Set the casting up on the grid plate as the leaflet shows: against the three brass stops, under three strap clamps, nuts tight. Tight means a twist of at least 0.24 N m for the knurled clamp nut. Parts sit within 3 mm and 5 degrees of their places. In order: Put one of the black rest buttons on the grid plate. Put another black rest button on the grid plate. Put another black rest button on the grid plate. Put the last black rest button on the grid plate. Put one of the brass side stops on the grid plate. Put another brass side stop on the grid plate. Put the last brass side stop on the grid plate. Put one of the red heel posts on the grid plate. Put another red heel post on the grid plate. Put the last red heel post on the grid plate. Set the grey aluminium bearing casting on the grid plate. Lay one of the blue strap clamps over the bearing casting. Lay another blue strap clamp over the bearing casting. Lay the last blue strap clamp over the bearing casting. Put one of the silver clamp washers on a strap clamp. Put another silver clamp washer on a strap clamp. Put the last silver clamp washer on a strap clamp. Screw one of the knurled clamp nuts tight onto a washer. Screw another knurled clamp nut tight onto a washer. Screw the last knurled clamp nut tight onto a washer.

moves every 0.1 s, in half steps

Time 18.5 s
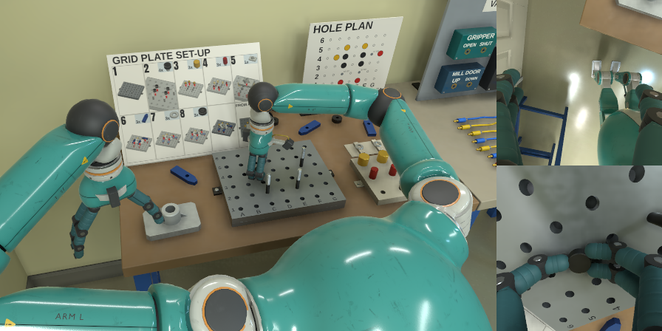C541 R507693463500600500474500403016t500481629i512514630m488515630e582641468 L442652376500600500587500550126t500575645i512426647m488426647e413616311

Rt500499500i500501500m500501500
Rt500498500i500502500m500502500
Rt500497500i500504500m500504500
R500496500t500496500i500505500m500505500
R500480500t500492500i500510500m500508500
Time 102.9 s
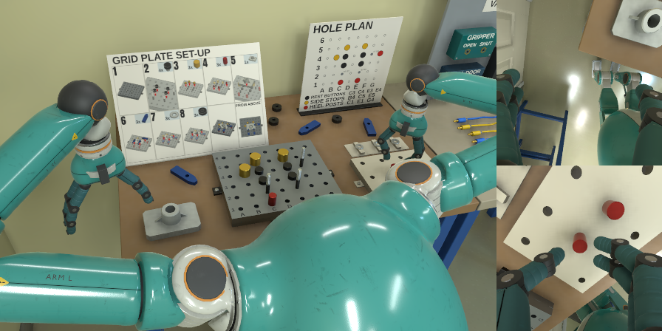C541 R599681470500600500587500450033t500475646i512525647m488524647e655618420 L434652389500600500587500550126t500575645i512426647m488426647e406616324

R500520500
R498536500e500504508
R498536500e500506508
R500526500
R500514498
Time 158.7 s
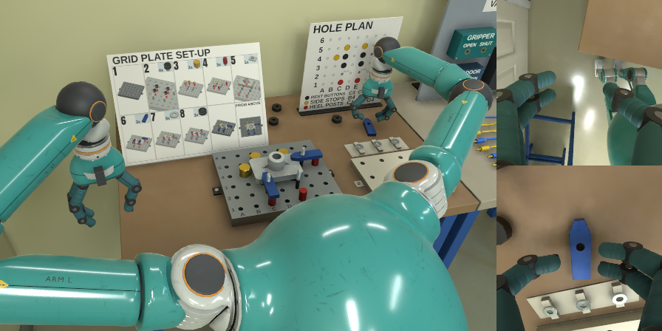C541 R595693532500600500600500504038t500472629i512527631m488527631e629632464 L434653389500600501591500541054t500536645i512466646m488465646e406617324

R500500500
hold
R500502500
R500520498
R502538498500502500500
R502538498
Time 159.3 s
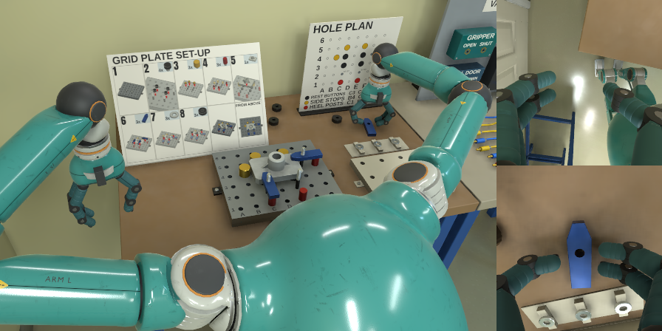C541 R596698532500600499600500503038t500472629i512527631m488527631e629633464 L434653389500600501591500541054t500536645i512466646m488465646e406617324

R500528498
R500514498
hold
hold
Rt500505500i500495500m500495500
hold
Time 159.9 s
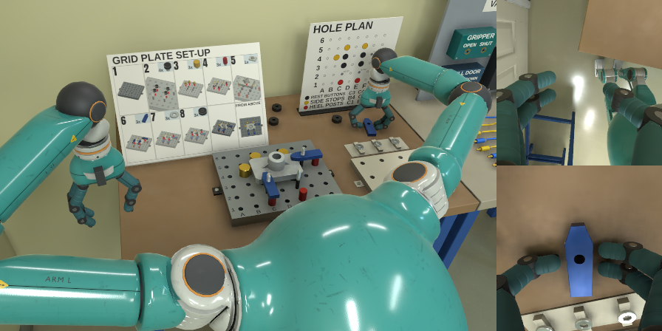C541 R596701531500600500600500503036t500473629i512527630m488526631e629634464 L434653389500600501591500541054t500536645i512466646m488465646e406617324

Rm500495500
Ri500495500m500495500
Rt500502500i500495500m500495500
Ri500495500m500495500
Rt500503500i500495500m500501500
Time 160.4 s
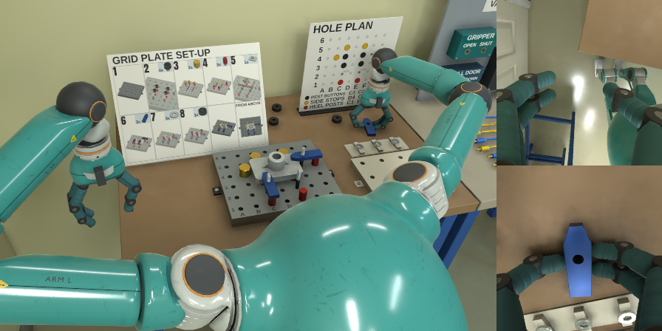C541 R596701531500600500600500503024t500478629i512519631m488519631e629634464 L434653389500600501591500541054t500536645i512466646m488465646e406617324

Rt500499500i500499500m500499500
Rt500503498i500497498m500496498
Rt500507496i500494497m500492497
R500500500t500511495i500492496m500491496
R500496500
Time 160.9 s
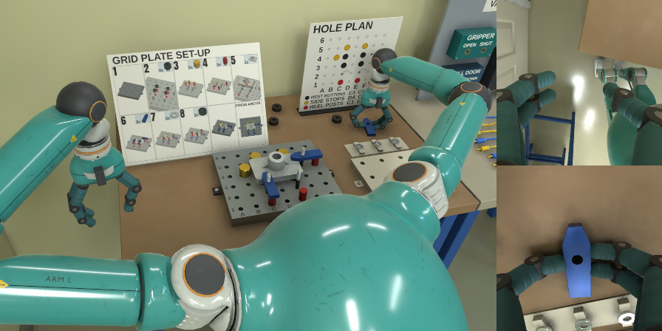C541 R596701531500600499600500503021t500479628i512517630m488517630e629634464 L434653389500600501591500541054t500536645i512466646m488465646e406617324

R500492500t500511495i500491496m500491496
R500486500
R500480500m500490496
R500476500
R500478500
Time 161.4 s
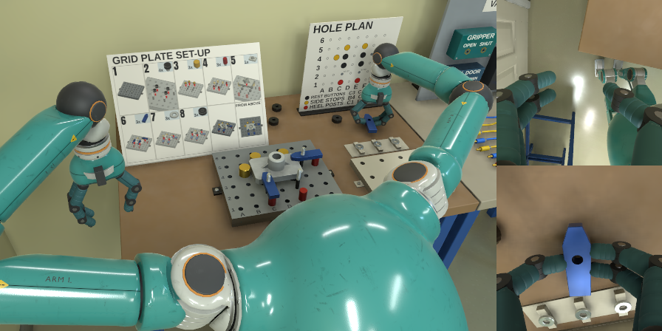C541 R596696531500600500600500503020t500479629i512517630m488517630e629633464 L434652389500600501591500541054t500536645i512466646m488465646e406617324

R500488500
hold
hold
R498480498
R496458496
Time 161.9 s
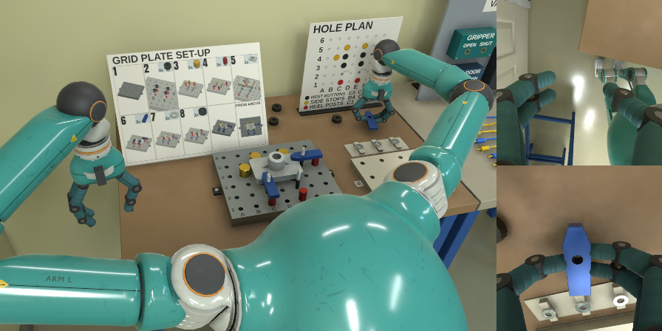C541 R595693531500600500600500503020t500479629i512517630m488517630e629632464 L434653389500600501591500541054t500536645i512466646m488465646e406617324

R488438486
R479428472500498500500
R463432453500496500500
R451446437500496500500
R444464427500494500500
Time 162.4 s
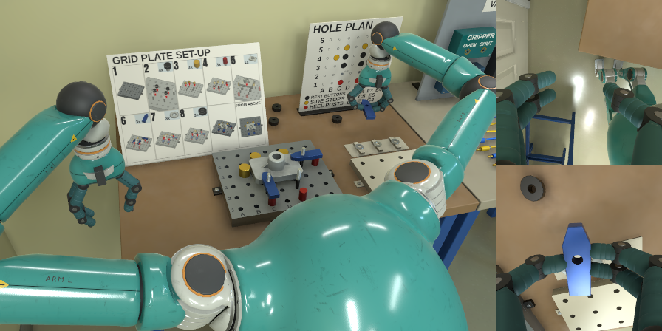C541 R586676519500600501600500506020t500479629i512517630m488517630e632627460 L434653389500600501591500541054t500536645i512466646m488465646e406617324

R440478423498494502500
R438490423498494502500
R438498421498494500500
R438500421498494500500
R438500421500494502500
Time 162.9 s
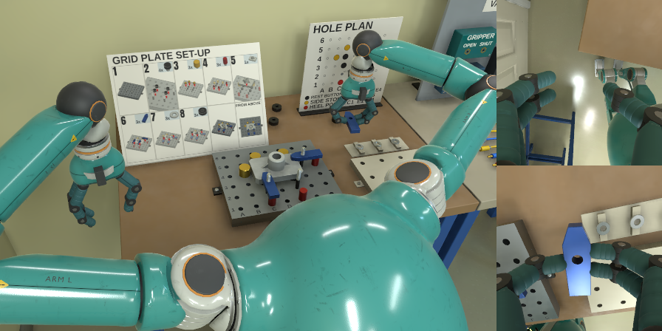C541 R570674497500600500599500512020t500479629i512517630m488517630e634625458 L434653389500600500591500541054t500536645i512466646m488465646e406617324

R436498421500494502500e488492508
R436498421498494500500
R438498421498494500500
R438500421498494500500
R438498423500494502500
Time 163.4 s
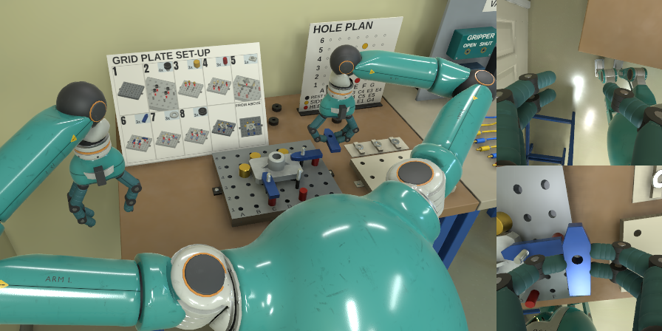C541 R553674475500600501598500518020t500479629i512517630m488517630e628625463 L434653389500600500591500541054t500536645i512466646m488465646e406617324

R438498421500494502500
R438500421498494500500e441494535
R438500423498494500500
R442498427498494500500
R449498437498494500500
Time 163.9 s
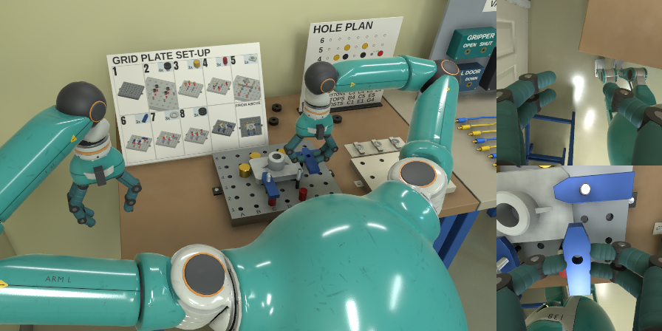C541 R536674453500600500597500523020t500479629i512517630m488517630e611624472 L434653389500600500591500541054t500536645i512466646m488465646e406617324

R465502457500496502500
R481506476500498502500
R492504488
hold
hold
hold
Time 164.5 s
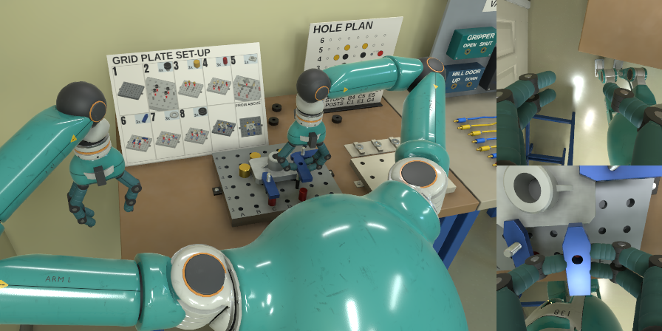C541 R533675448500600500597500525020t500479629i512517630m488517630e603624475 L434653389500600501591500541054t500536645i512466646m488465646e406617324

R500502502500498500500
R500508502
R500512502i500492497m500490495
R500512500
hold
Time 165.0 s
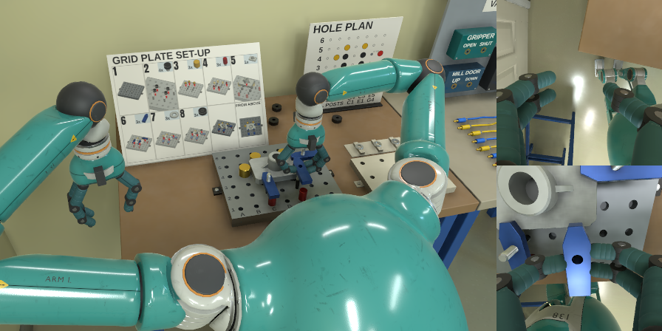C541 R533678449500600500597500525020t500479629i512517630m488517630e603625475 L434653389500600501591500541054t500536645i512466646m488465646e406617324

hold
hold
R500512500
R500526500
R500528500
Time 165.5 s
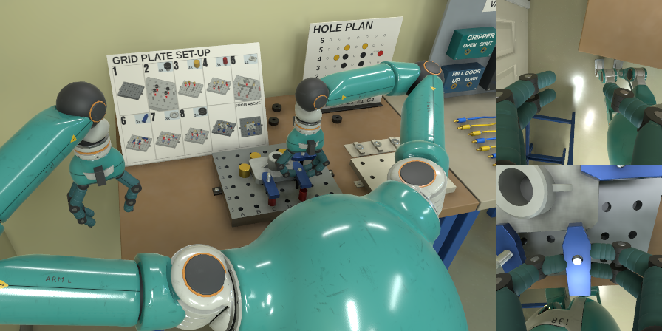C541 R533681449500600500597500525020t500479629i512517630m488517630e603627476 L434653389500600501591500541054t500536645i512466646m488465646e406617324

R500524500
R500518500
R500514500
hold
hold
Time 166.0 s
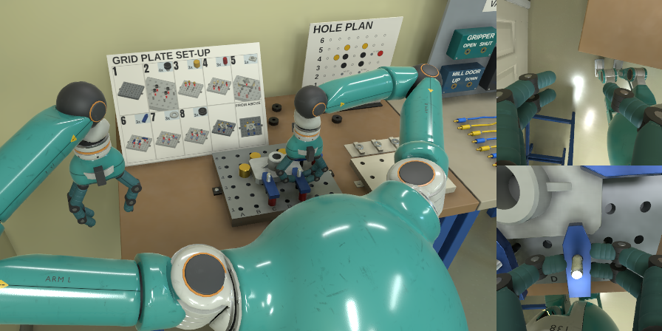C541 R533685449500600500597500525020t500479629i512517630m488517630e603629476 L434653389500600501591500541054t500536645i512466646m488465646e406617324

hold
R500500500t500506498i500495499m500495498
Rt500500499i500499500m500499500
Rt500498500i500501500m500501500
Rt500497500i500503500m500503500
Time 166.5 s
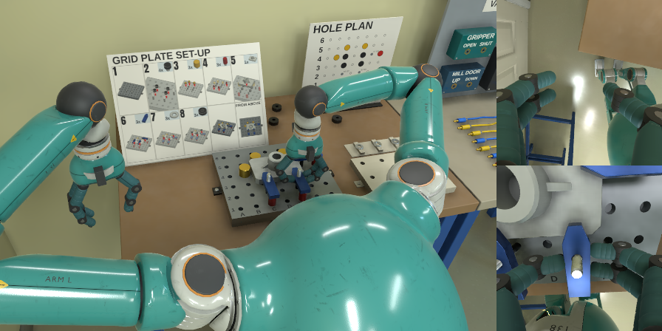C541 R533685449500600500597500525024t500477629i512518631m488518631e603629476 L434653389500600501591500541054t500536645i512466646m488465646e406617324

Rt500497500i500504500m500504500
R500496500t500495500i500507500m500507500
R500480500t500496500e498486496
R502462504t500498500e504474492
R514446514
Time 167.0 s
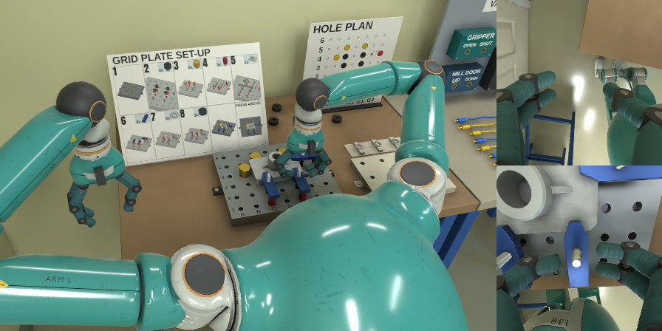C541 R533679449499600500597500525035t500473629i512525631m488525631e603626476 L434652389500600501591500541054t500536645i512466646m488465646e406617324

R529438531
R549452549
R563470563
R570484572
R570492574
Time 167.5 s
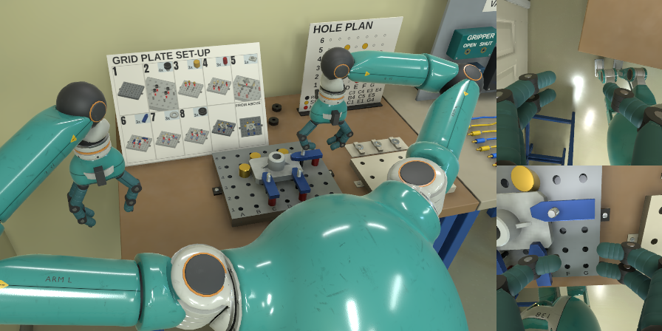C541 R548670465499600500597501525035t500473629i512525631m488525631e621623467 L434653389500600501591500541054t500536645i512466646m488465646e406617324

R570498574500498498500
R570500572
R570502572500500500500
R570502574
R570508572
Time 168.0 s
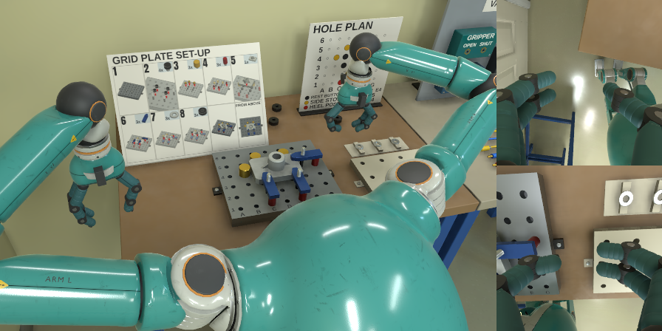C541 R567670486499600500597501526035t500473629i512525631m488525631e635623456 L434653389500600501591500541054t500536645i512466646m488465646e406617324

R569520569
R563536565
R555552559
R541566543
R525570525
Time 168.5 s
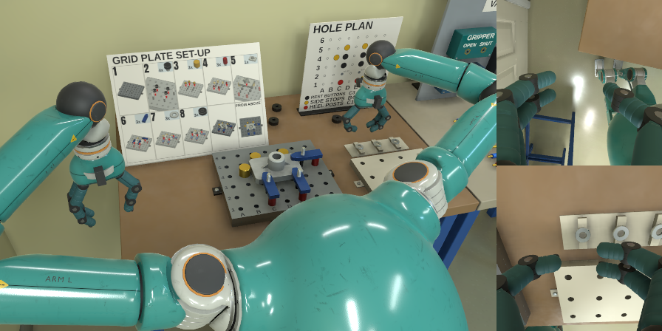C541 R582684501499600500597501526035t500473629i512525631m488525631e640624452 L434653389500600501591500541054t500536645i512466646m488465646e406617324

R512556510
R502538502
R498520500
hold
hold
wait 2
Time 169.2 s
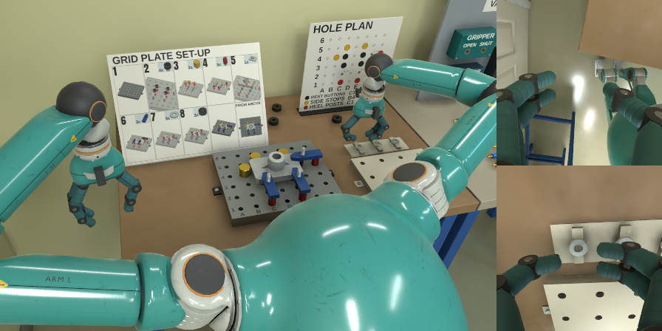C541 R583691502499600500597501526035t500473629i512525631m488525631e640625452 L434653389500600501591500541054t500536645i512466646m488465646e406617324

R500518498t500503500i500499499m500499499
R500536496t500505499i500497499m500497499
R500538496t500502500i500499500m500499500
R500528498t500502500i500498500m500498500
R500514498t500499501i500500501m500500501
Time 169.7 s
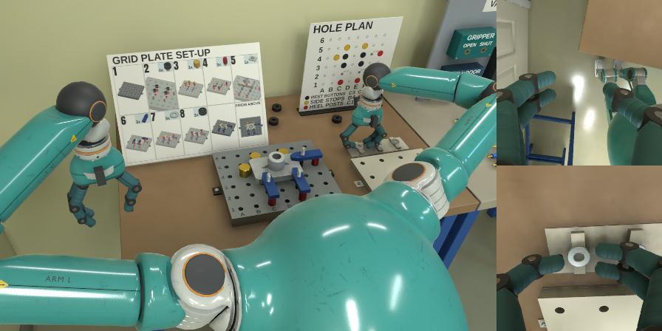C541 R582698501499600500597501526030t500476629i512524630m488524630e640626453 L434653389500600501591500541054t500536645i512466646m488465646e406617324

hold
hold
R500500500t500499500
Rt500504500i500495500m500496500
Rt500505500m500495500
Ri500494500m500495500
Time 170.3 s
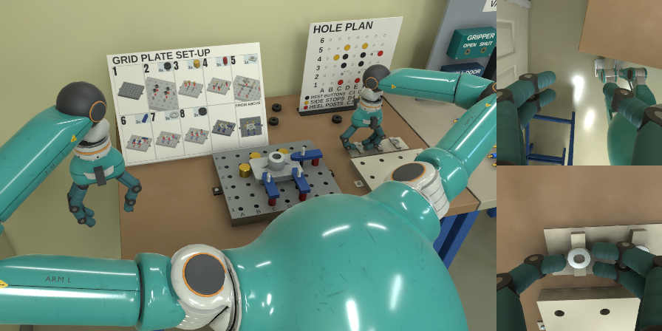C541 R582698501499600500597501526024t500479629i512520631m488520631e640626453 L434653389500600501591500541054t500536645i512466646m488465646e406617324

Rt500503500i500494500m500495500
Rt500502500i500495500m500495500
Rt500502500i500494500m500495500
Rt500498500i500499500m500495500
Ri500500499m500495500
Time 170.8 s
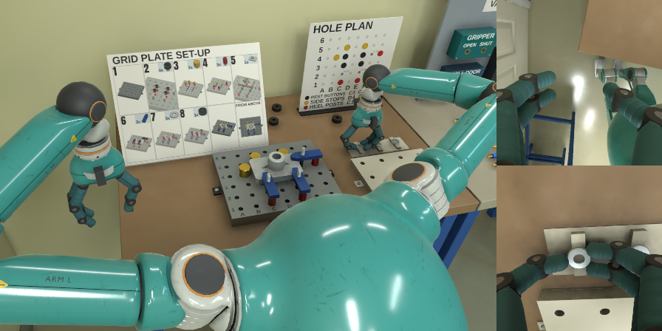C541 R582698501499600500597501526018t500480630i512515632m488514631e640626453 L434653389500600501591500541054t500536645i512466646m488465646e406617324

Rt500500499i500498499m500499500
Rt500504499i500497499m500500499
Ri500497499m500500499
hold
R500498500i500497499m500498499
R500494500
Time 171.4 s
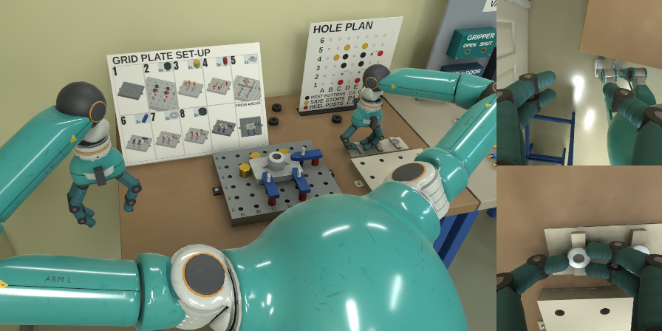C541 R582698501499600500597501526016t500481629i512514631m488513631e640626453 L434653389500600501591500541054t500536645i512466646m488465646e406617324

R500490500t500503499
R500480500i500497499
R500472500
R500480500
hold
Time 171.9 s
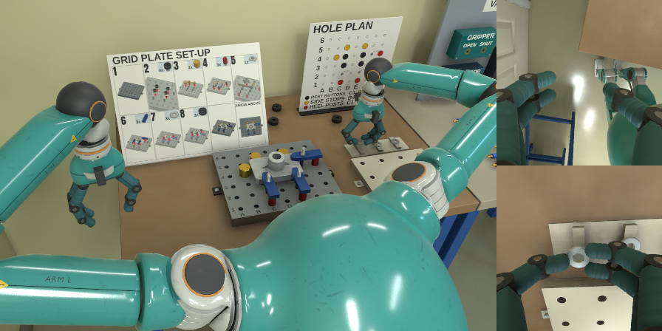C541 R582693501499600500597501526015t500481630i512514631m488513630e640625452 L434653389500600501591500541054t500536645i512466646m488465646e406617324

hold
R500500502
R498496500t500503498
R496478498i500496498
R492458496
R476440485
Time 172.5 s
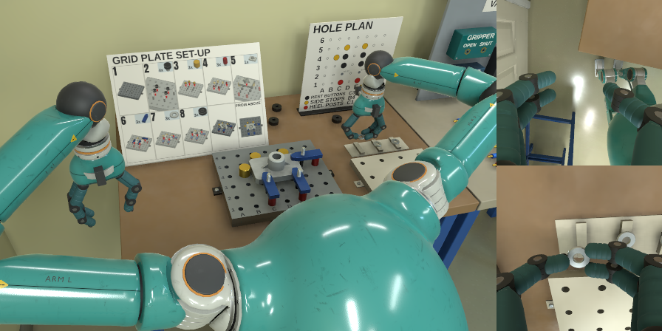C541 R581687500499600500597501526015t500481630i512514631m488513630e640625452 L434653389500600501591500541054t500536645i512466646m488465646e406617324

R457432473
R437442461e475496523
R421458450498500498500e465496533
R413474446
R411490446
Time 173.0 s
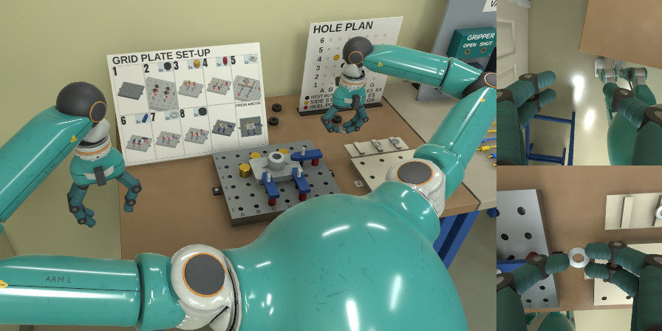C541 R561674488500600500597500526015t500481630i512514631m488513630e633624459 L434653389500600500591500541054t500536645i512466646m488465646e406617324

R409496444500500500500
R409498444
R415500446
R423500452
R447502467
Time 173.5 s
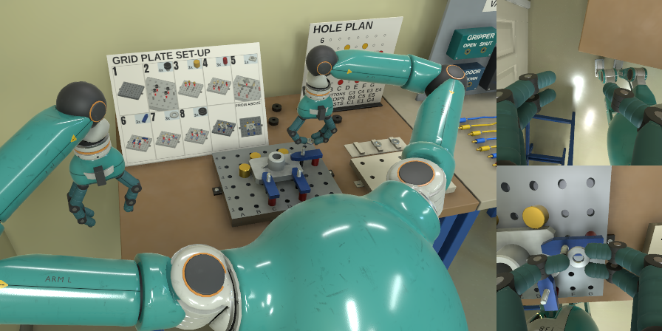C541 R539674473501600500597499526015t500481630i512514631m488513630e615626471 L434653389500600500591500541054t500536645i512466646m488465646e406617324

R470506481
R488506492
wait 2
R500500500
hold
R498504500
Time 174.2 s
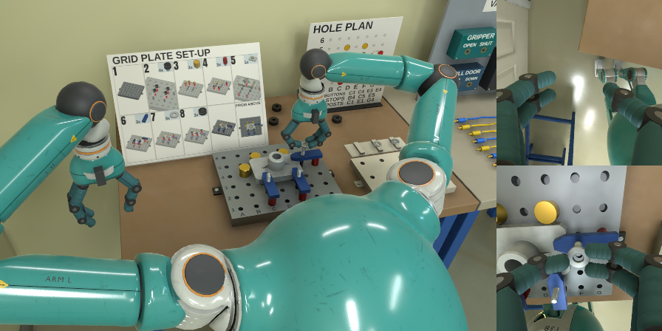C541 R536675471500600500597500526015t500481630i512514631m488513630e611627473 L434653389500600501591500541054t500536645i512466646m488465646e406617324

R498508502e502494498
R500510502e504496498
R500510500
R500508500
R500506500
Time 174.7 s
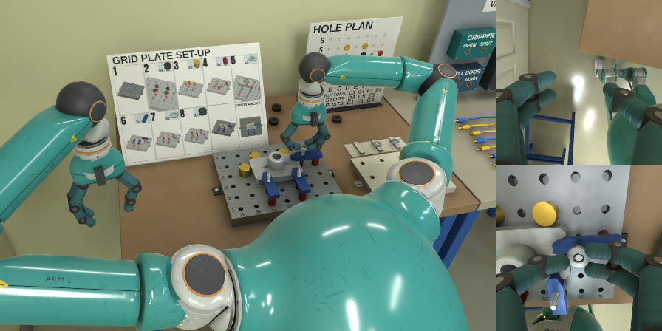C541 R536677472500600500597500526015t500481629i512514631m488513630e611627473 L434653389500600501591500541054t500536645i512466646m488465646e406617324

R500504500
hold
hold
hold
R500510500
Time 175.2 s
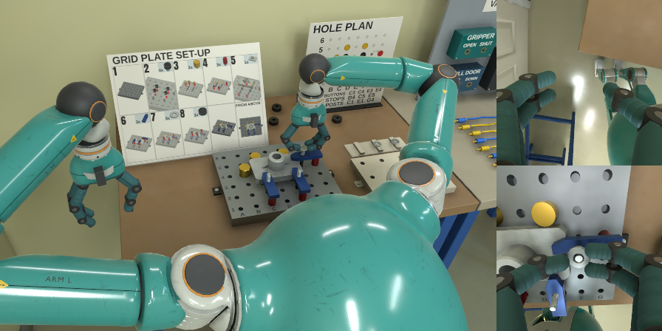C541 R536678471500600500597500526015t500481629i512514631m488513630e611627473 L434653389500600501591500541054t500536645i512466646m488465646e406617324

R500520500
R500522502
R500516500
R500508500
hold
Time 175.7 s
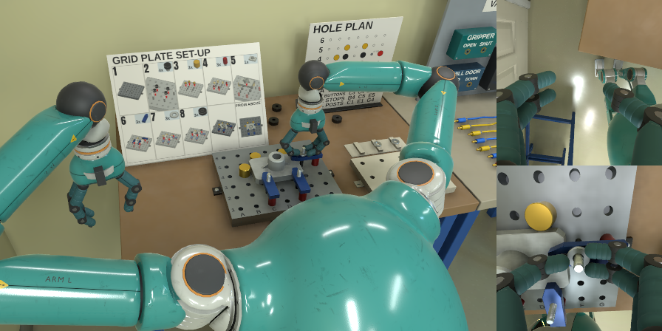C541 R536682472500600500597500526015t500481629i512514631m488513630e612629473 L434653389500600501591500541054t500536645i512466646m488465646e406617324

hold
Rt500503499m500499501
R500498500500502500500t500501499i500499499m500499500
Rt500499500i500501500m500501500
Rt500498500i500502500m500502499
Rt500496500i500504500m500504500
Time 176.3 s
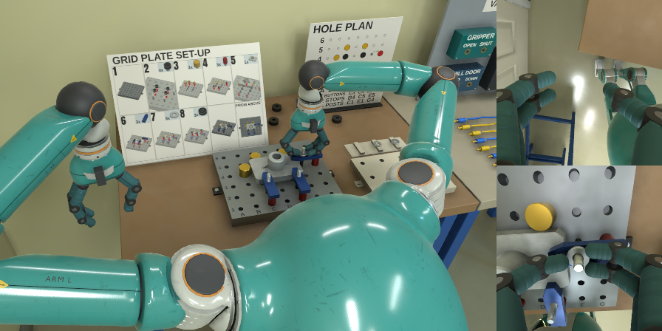C541 R536682472500600500597500525016t500481629i512514630m488513631e612629473 L434653389500600501591500541054t500536645i512466646m488465646e406617324

R500496500t500495500i500505500m500505500
R500480500t500495500i500509500m500509500
R504466504500498500500i500507500m500508500
R528462517
R557466531
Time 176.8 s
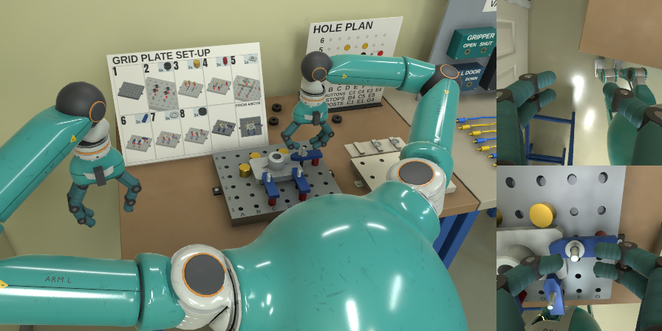C541 R539676473500600500597500526031t500475629i512523631m488523630e614627472 L434653389500600501591500541054t500536645i512466646m488465646e406617324

R579478542
R589490546
R591498550
R591500550
R591500550
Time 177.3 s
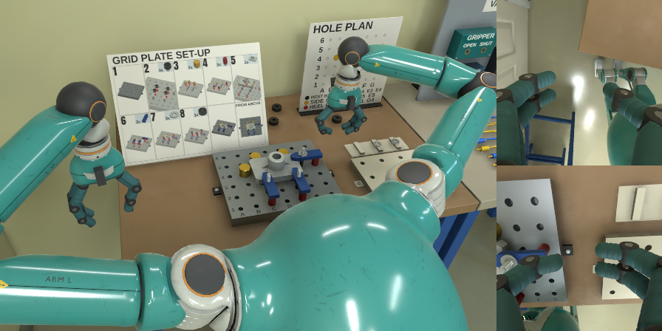C541 R562673486500600500597500526032t500474630i512524631m488524630e632625460 L434653389500600501591499541054t500536645i512466646m488465646e406617324

R591500550
R591504550
R589512548
R587524546
R581538544
